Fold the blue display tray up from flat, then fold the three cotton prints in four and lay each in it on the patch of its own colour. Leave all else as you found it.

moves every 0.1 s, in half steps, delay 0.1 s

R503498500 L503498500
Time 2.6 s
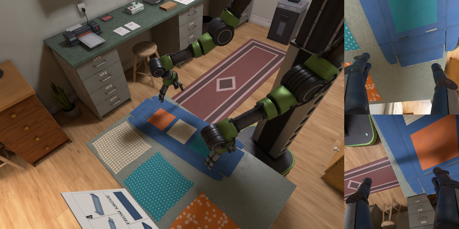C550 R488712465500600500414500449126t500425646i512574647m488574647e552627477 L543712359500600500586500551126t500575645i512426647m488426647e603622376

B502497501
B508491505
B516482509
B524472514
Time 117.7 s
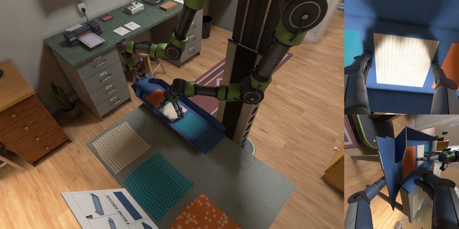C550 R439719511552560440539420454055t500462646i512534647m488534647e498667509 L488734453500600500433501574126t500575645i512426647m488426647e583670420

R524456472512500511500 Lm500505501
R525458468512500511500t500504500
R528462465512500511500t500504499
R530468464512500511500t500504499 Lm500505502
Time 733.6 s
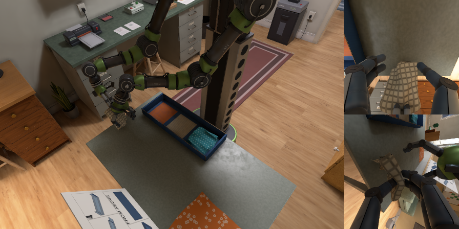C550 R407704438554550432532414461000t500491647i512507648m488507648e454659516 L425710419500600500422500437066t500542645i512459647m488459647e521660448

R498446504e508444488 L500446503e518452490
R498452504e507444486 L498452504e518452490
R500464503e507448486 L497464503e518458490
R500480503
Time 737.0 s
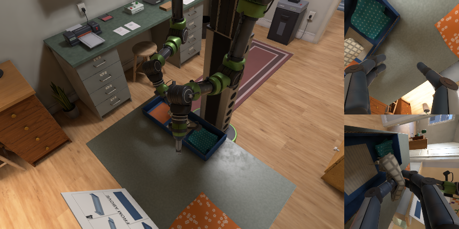C550 R498698423558538428524408470000t500491647i512507648m488507648e498662543 L501690364500600502490502401066t500542645i512459647m488459647e557661444

R580540458
R566552457
R542544467
R521528482
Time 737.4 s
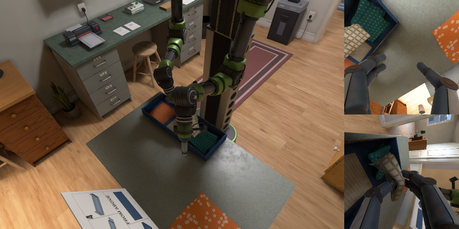C550 R510704416558537428523407471000t500491647i512507648m488507648e497663540 L503690363500600501492502400066t500542645i512459647m488459647e557661444

hold
hold
hold
hold
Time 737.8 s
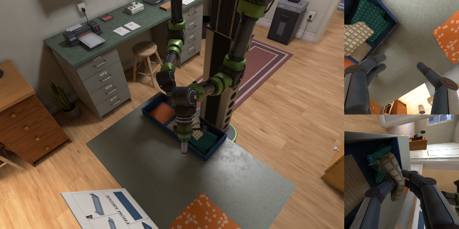C550 R511706415558537428523407471000t500491647i512507648m488507648e497662539 L503690363500600501492501400066t500542645i512459647m488459647e557661444

hold
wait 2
R494514508
R488526513
R480534520501500502500
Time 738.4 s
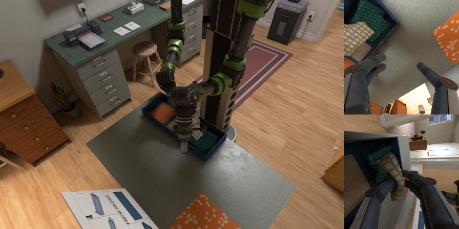C550 R511707415558537428523407471000t500491647i512507648m488507648e497662539 L503690363500600501492502400066t500542645i512459647m488459647e557661444

R475536524
R471530527504500505500
R468526530505500506500
R468520533508500506500
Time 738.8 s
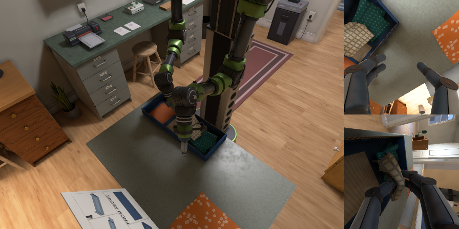C550 R507712419557540428525408469000t500491647i512507648m488507648e497662540 L503690363500600501492501400066t500542645i512459647m488459647e557661444

R468520533509502508500
R468522533511502509500
R469526532512500511500
R469526529513500510500
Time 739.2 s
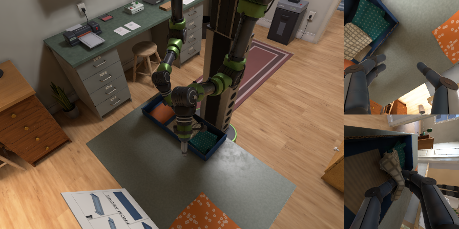C550 R502715424555546430529411464000t500491647i512507648m488507648e498662542 L503690363500600501492502400066t500542645i512459647m488459647e557661444

R472526529513500510500
R478520521509500508500
hold
R494506508503500503500
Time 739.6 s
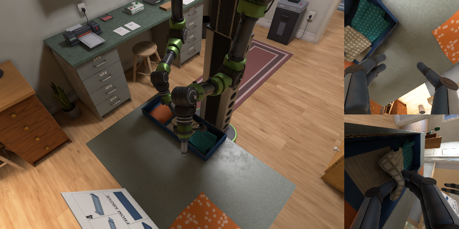C550 R498719427553552433532415459000t500491647i512507648m488507648e498662542 L503690363500600501492502400066t500542645i512459647m488459647e557661444

hold
hold
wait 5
R492506509504500502500
R489512515505500503500
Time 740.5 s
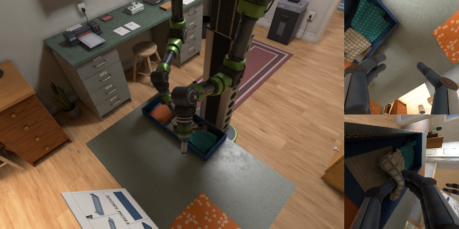C550 R498719427552553434533415458000t500491647i512507648m488507648e498662542 L503690363500600501492501400066t500542645i512459647m488459647e557661444

R483518520508500506500
R481522521509498508500
R481524518512498508500
R483526517512500508500
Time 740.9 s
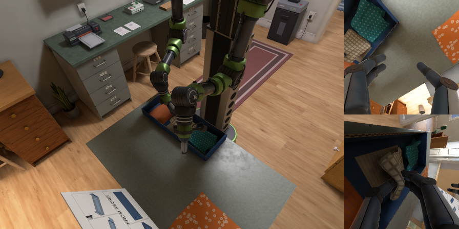C550 R495722430551558437536419454000t500491647i512507648m488507648e498662542 L503690363500600501492501400066t500542645i512459647m488459647e557661444

R485526516513500510500
R486528514513500512500
R489528512513500512500
R491530511512500511500
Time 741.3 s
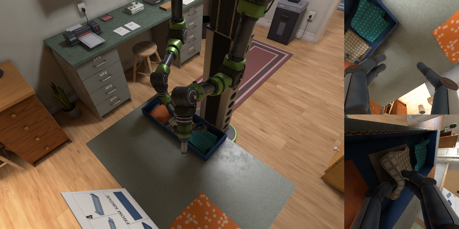C550 R493726432547566441541425449000t500491647i512507648m488507648e498662541 L503690363500600501492502400066t500542645i512459647m488459647e557661444

R494522508509500508500
hold
hold
hold
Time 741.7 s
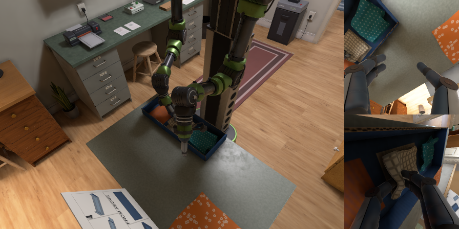C550 R493729433545570444543428446000t500491647i512507648m488507648e497662540 L503690363500600501492501400066t500542645i512459647m488459647e557661444

hold
R500504500m500491496
R502504499t500506496i500498497m500496497
R503504497t500495498i500508499m500507499
R503504497t500487499i500514499m500514499
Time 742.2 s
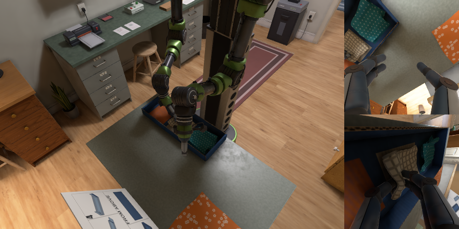C550 R493729432545570444543428446001t500490646i512508646m488508647e497662539 L503690363500600501492501400066t500542645i512459647m488459647e557661444

Rt500486500i500515500m500516499
R501502502499500498500i500510500m500511500
Rt500496500i500504500m500505500
R500502503
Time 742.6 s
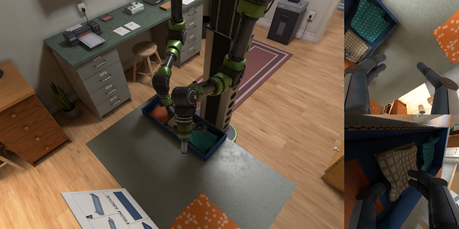C550 R494729432545569444543428446028t500477645i512522646m488522646e497662539 L503690363500600501492502400066t500542645i512459647m488459647e557661444

hold
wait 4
R494498508
R488496513500502500500
R480496520
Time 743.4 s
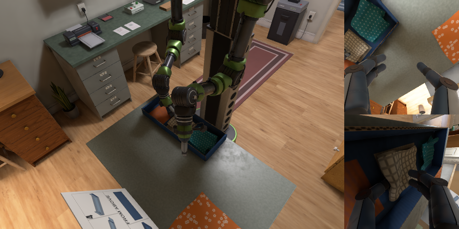C550 R493729432545569444543428446028t500477645i512522646m488522646e497663540 L503690363500600501492502400066t500542645i512459647m488459647e557661444

R477498525
R472500529
R469498532
R468494533501500502500
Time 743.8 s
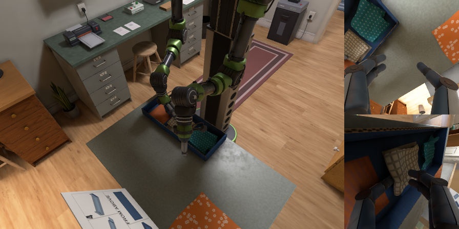C550 R489728436545569443543428445028t500477645i512522646m488522646e498662542 L503690363500600501492501400066t500542645i512459647m488459647e557661444

R468486533505500503500
R471468530507500505500
R472450526508500506500
R477428519511500509500
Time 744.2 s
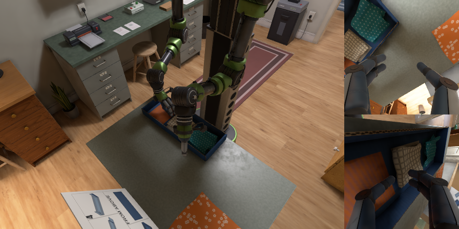C550 R485724441543572445544430443028t500477645i512522646m488522646e499662544 L503690363500600501492502400066t500542645i512459647m488459647e557661444

R480414514516500513500
R485402507520500514500
R488400502521500516500
R492426499516500513500
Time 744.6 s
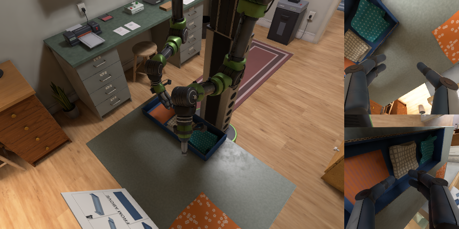C550 R482709442537580452549440437028t500477645i512522646m488522646e498662542 L503690363500600501492502400066t500542645i512459647m488459647e557661444

R496458501
R497484503
hold
hold
